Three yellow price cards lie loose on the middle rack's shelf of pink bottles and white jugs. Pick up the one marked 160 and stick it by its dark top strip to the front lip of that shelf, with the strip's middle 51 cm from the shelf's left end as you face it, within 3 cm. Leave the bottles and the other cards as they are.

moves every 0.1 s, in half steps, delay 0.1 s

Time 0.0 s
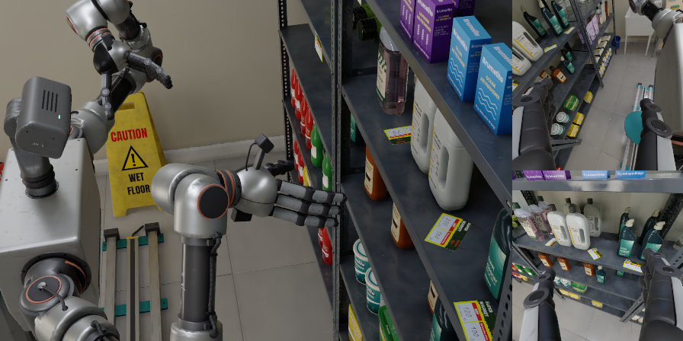C537 R514681479583536542547496412126t500425645i523574647m500574647r477574647e461728407 L424699591552556435415528456126t500576645i523426647m500426647r477426647e408726685

hold
B500504501
B500515505
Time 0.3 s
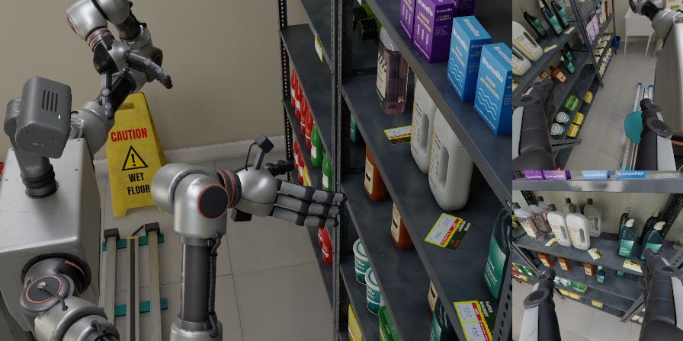C537 R514682479583536543547496412126t500425645i523574647m500574647r477574647e461728407 L424699591552556435415528456126t500576645i523426647m500426647r477426647e408726686

B501530509
B502544513
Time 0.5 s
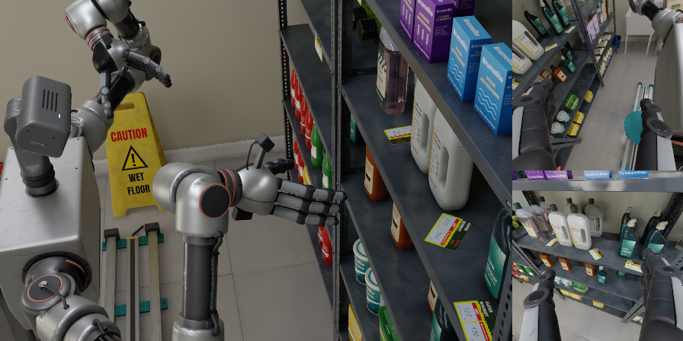C537 R514682485582536544548497413126t500425645i523574647m500574647r477574647e462728414 L423699596553556437415528455126t500576645i523426647m500426647r477426647e406726692

B502553515
B502558517
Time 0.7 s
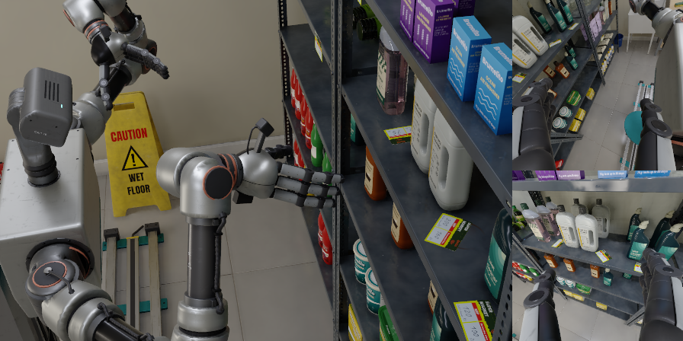C537 R514682501581536546550496414126t500425645i523574647m500574647r477574647e463728428 L420699610554556438417528453126t500576645i523426647m500426647r477426647e400726704

B503559517
B504555516
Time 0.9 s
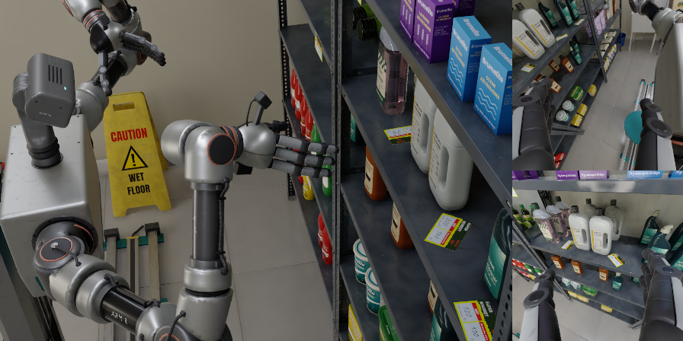C537 R513681521580537548553495415126t500425645i523574647m500574647r477574647e464728443 L416699627556556439418528450126t500576645i523426647m500426647r477426647e394726718

B504546514
B503534511
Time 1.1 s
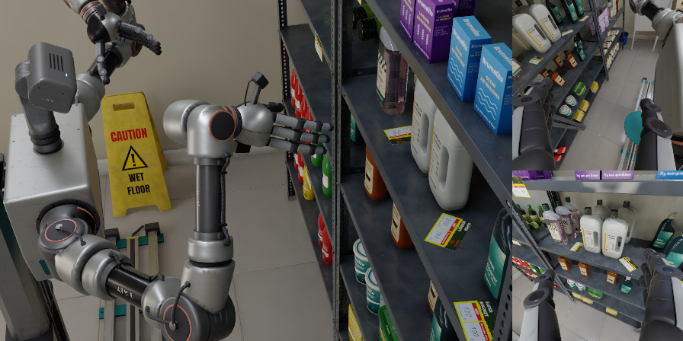C537 R512681534579537549554495416126t500425645i523574647m500574647r477574647e465728456 L412699638557555440419528448126t500576645i523426647m500426647r477426647e389726730

B502520507
B501507502
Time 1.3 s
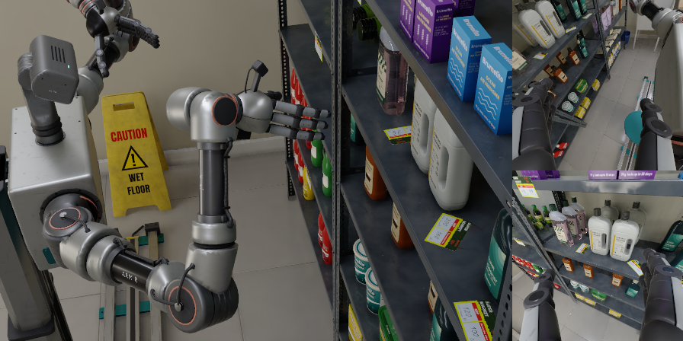C537 R512681542578537550555495417126t500425645i523574647m500574647r477574647e466728463 L411700645558555440420528447126t500576645i523426647m500426647r477426647e387726735

hold
hold
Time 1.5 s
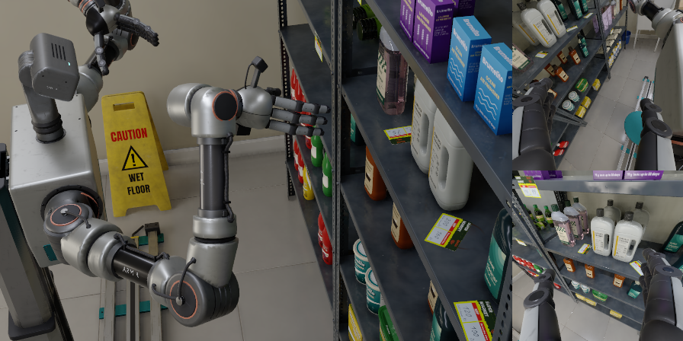C537 R512681541578537550555495417126t500425645i523574647m500574647r477574647e466728463 L411699644558556440420528448126t500576645i523426647m500426647r477426647e387726735

hold
hold
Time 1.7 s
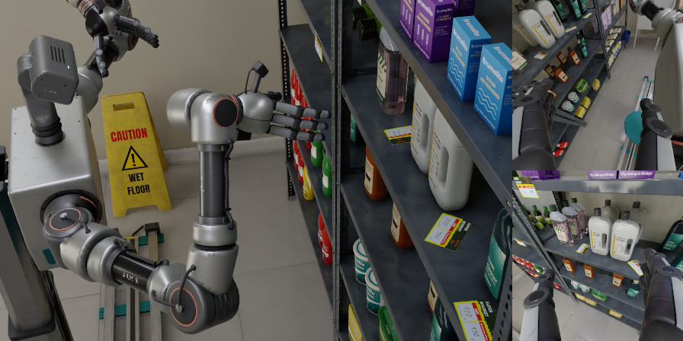C537 R512682538578536550555496417126t500425645i523574647m500574647r477574647e466728462 L412699641558556441420528448126t500576645i523426647m500426647r477426647e387726735

hold
hold
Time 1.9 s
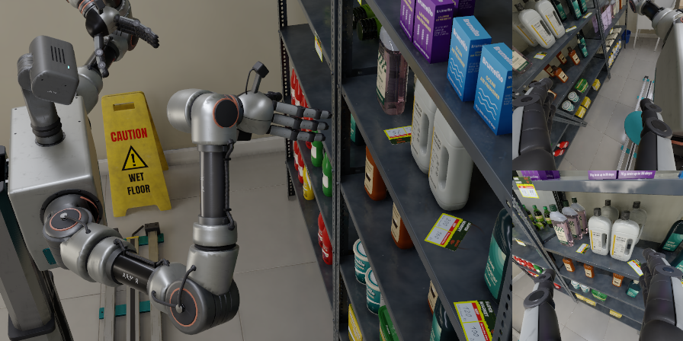C537 R512681540578537550555496417126t500425645i523574647m500574647r477574647e466728463 L411699643558556441420528448126t500576645i523426647m500426647r477426647e387726735

hold
hold
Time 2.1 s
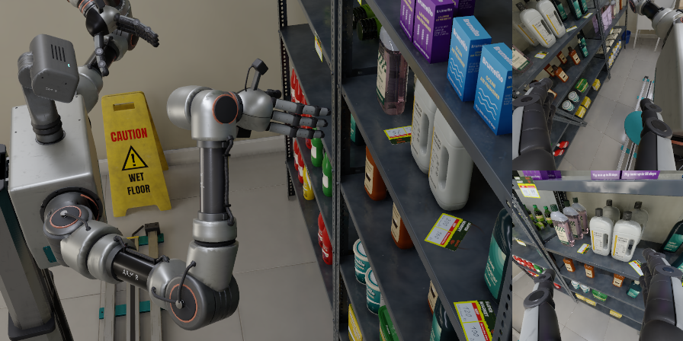C537 R512681541578537550555496417126t500425645i523574647m500574647r477574647e466728463 L411699644558556441420528448126t500576645i523426647m500426647r477426647e387726735

hold
R500502502 L500502502
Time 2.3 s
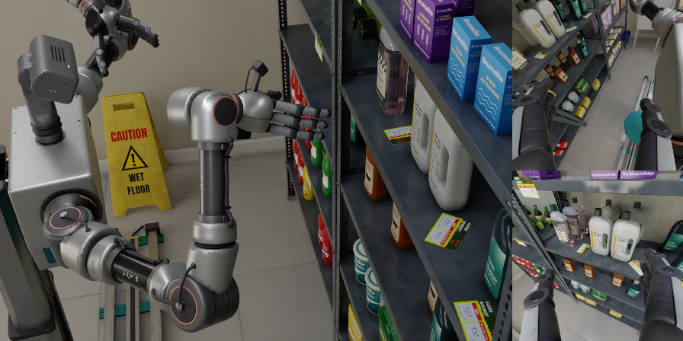C537 R512682540578536550555496417126t500425645i523574647m500574647r477574647e466728463 L411699643558556441420528448126t500576645i523426647m500426647r477426647e387726735

R500512504e500512500 L500514504e500512500
R500528502e500528500 L498530502e500528500
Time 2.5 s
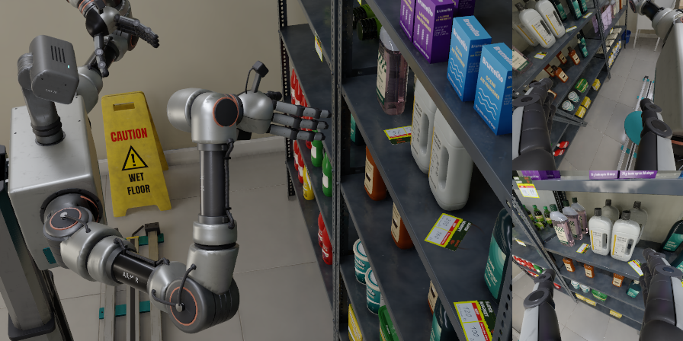C537 R512683540578537550555496417126t500425645i523574647m500574647r477574647e466729463 L411701643558556441420528448126t500576645i523426647m500426647r477426647e387727735

R500544500e498542498 L500542500e498542500
R500552498e498548496 L502550498e496550502
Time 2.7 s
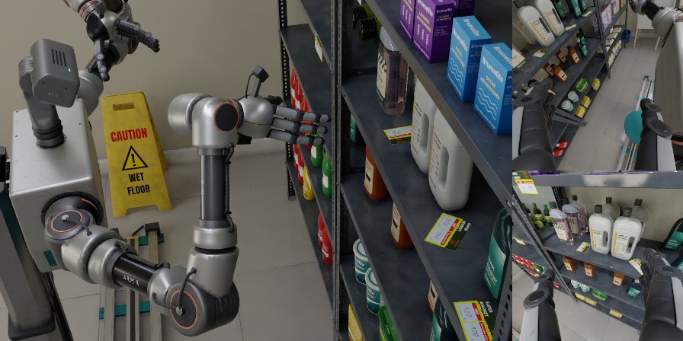C537 R512688540578537550555496417126t500425645i523574647m500574647r477574647e466734462 L411705643558556441420528448126t500576645i523426647m500426647r477426647e386732735

R500546498e498544498 L502546498e498546502
R500542500e500542500 L500542500e500542500
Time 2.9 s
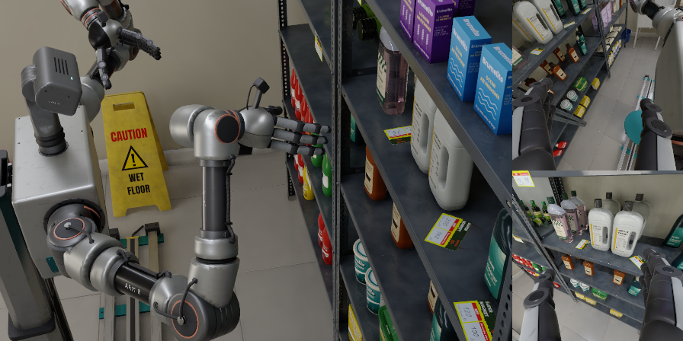C537 R512693540578537550555496417126t500425645i523574647m500574647r477574647e465739462 L411711643558556441420528448126t500576645i523426647m500426647r477426647e386737735

R500538502e500540502 L498540502e502540500
R500528502e503532506 L500530502e506532497
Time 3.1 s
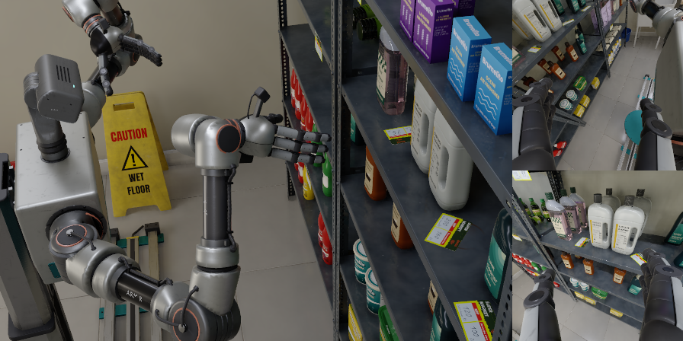C537 R512697540578537550555496417126t500425645i523574647m500574647r477574647e465743462 L411715643558556441420528448126t500576645i523426647m500426647r477426647e386742735

R500514500e503518506 Le504514498
L500502498
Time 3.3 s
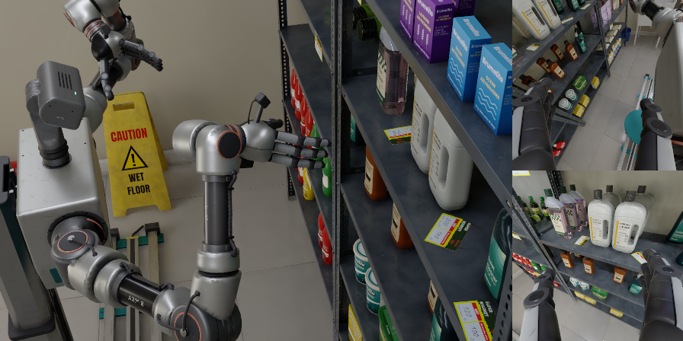C537 R512699540578537550555496417126t500425645i523574647m500574647r477574647e466745463 L412717643558556441420528448126t500576645i523426647m500426647r477426647e387744735

hold
hold
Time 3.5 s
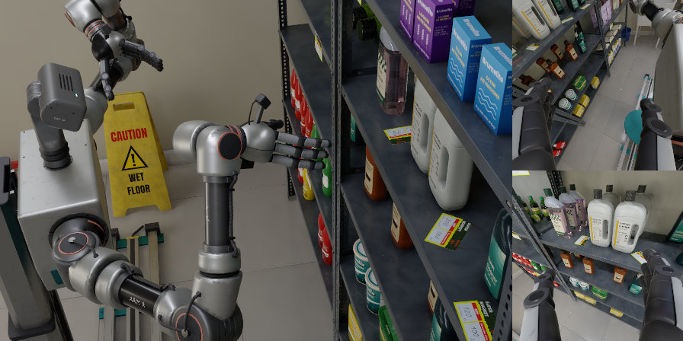C537 R512699540578537550555496417126t500425645i523574647m500574647r477574647e466745463 L411717643558556441420528448126t500576645i523426647m500426647r477426647e386744735

hold
R525494493510510501500t500502500i500497500m500498500r500498500
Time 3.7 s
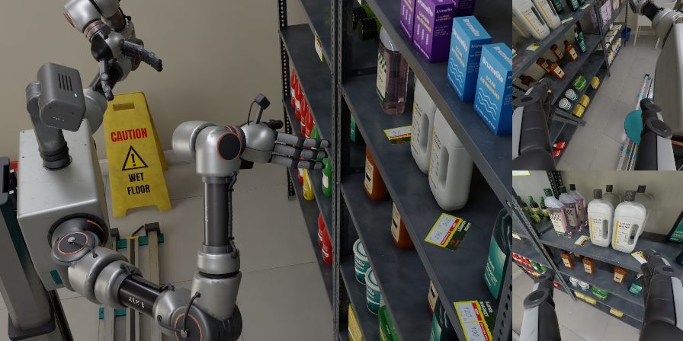C537 R512699540578536550555496417126t500425645i523574647m500574647r477574647e466745463 L411717643558556441420528448126t500576645i523426647m500426647r477426647e386744735

R555486486521522504500t500508500i500492500m500492500r500492500
R576478479529532505500t500512500i500488500m500488500r500488500
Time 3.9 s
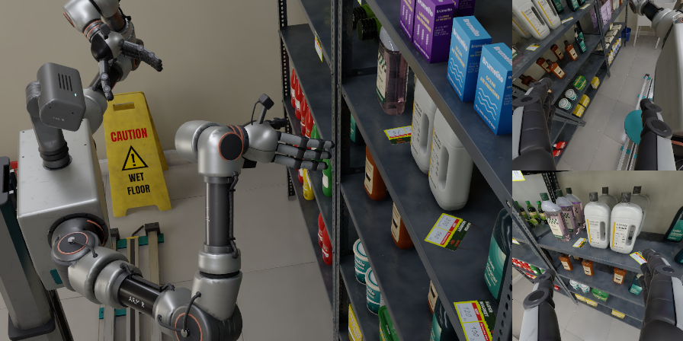C537 R517697539582534547549503413126t500427645i523570647m500571647r477571647e466745464 L411717643558556441420528448126t500576645i523426647m500426647r477426647e386744735

R590472474535538504500t500511500i500489500m500489500r500489500
R596472473537540504500t500509499i500496499m500491499r500491499
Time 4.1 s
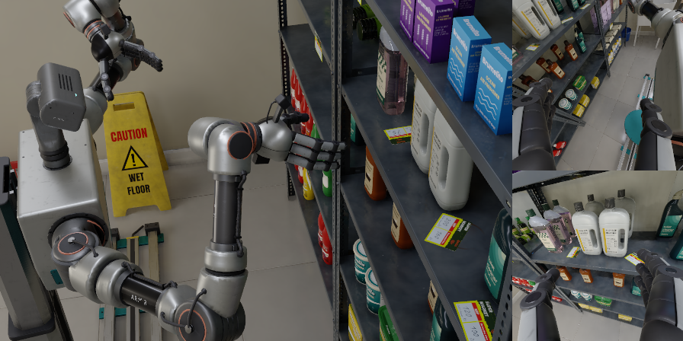C537 R527694536587531539536515408110t500435646i523562647m500562647r477562647e468745466 L411717643558556441420528448126t500576645i523426647m500426647r477426647e386744735

R596474473539542504500i500496499m500496499r500496499
R592480473539542504500t500499500i500499500m500500499r500500499
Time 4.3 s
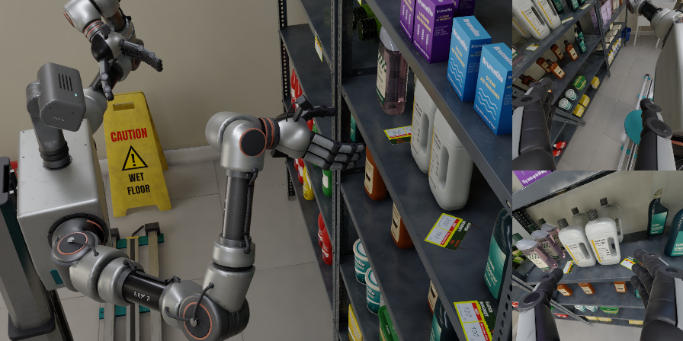C537 R538692533591528530522529407101t500439645i523560647m500558647r477558647e470743469 L411717643558556441420528448126t500576645i523426647m500426647r477426647e386744735

R588486474539542504500t500507502i500492501m500495501r500495501
R582494474539544504500t500500499i500498500m500499500r500499500
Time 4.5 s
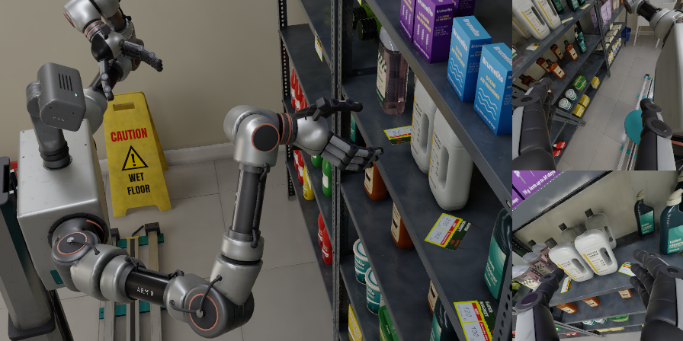C537 R548690530594527520507543410102t500438646i523558647m500558646r477558646e473742473 L411717643558556441420528448126t500576645i523426647m500426647r477426647e386744735

R576502475537544504500t500504500i500498500m500497500r500497500
R570512478537542504500t500511501i500494501m500494501r500494501
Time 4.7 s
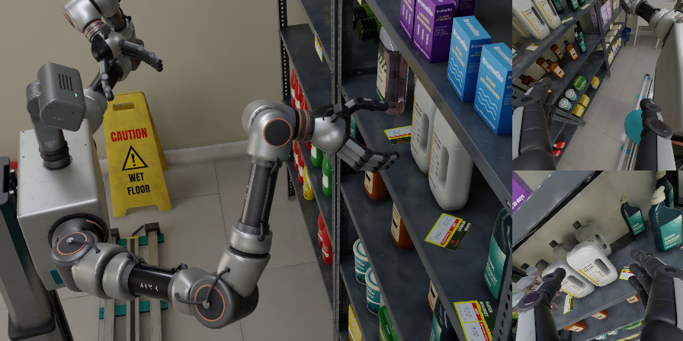C537 R556690527596527508492555417098t500441645i523556647m500556647r477556647e475741478 L411717643558556441420528448126t500576645i523426647m500426647r477426647e386744735

R564520478539542504500t500500499i500501500m500501500r500501500
R560528479539544504500
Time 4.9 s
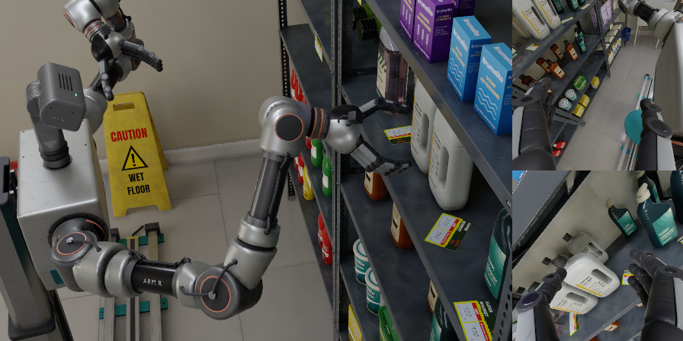C537 R563692524596528498479566428090t500446646i523554647m500553647r477553647e477740482 L411717643558556441420528448126t500576645i523426647m500426647r477426647e386744735

R554532482537542504500i500504499e509478529
R549538486537542504500e498464516
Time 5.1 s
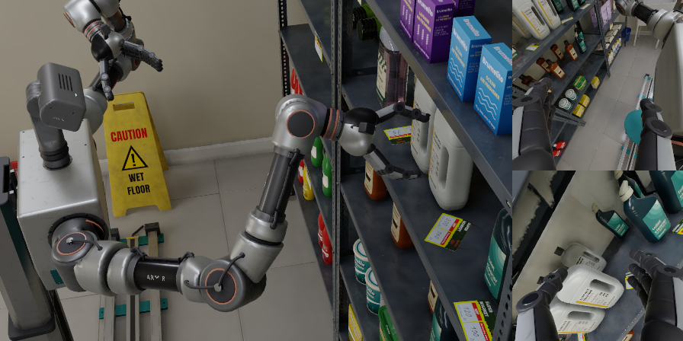C537 R570696522594531487467574442096t500442645i523556647m500556647r477556647e478739485 L411717643558556441420528448126t500576645i523426647m500426647r477426647e386744735

R541544489539542504500e498460518
R536550494539542506500m500501500r500501500e501462528
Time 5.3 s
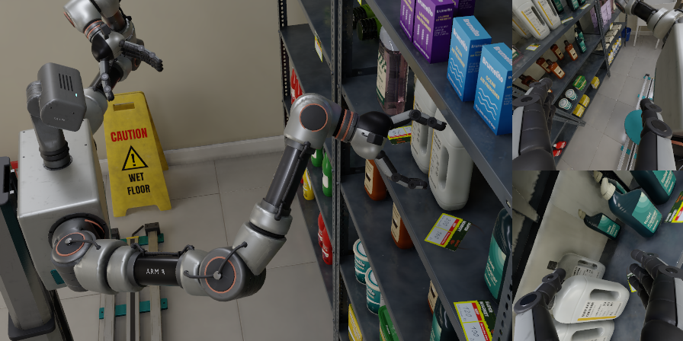C537 R574701521591536477458581459098t500441645i523557647m500557647r477557647e478734487 L411717643558556441420528448126t500576645i523426647m500426647r477426647e386744735

R532554496537542506500e502464534
R526562501537540506500e502468534
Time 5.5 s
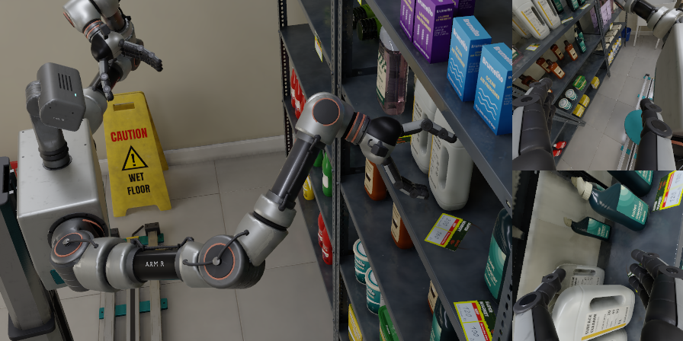C537 R578707520585541469451585478098t500442645i523557646m500557647r477557647e478731491 L411717643558556441420528448126t500576645i523426647m500426647r477426647e386744735

R521566506537540506500e502470538
R517568506537540506500e503472542
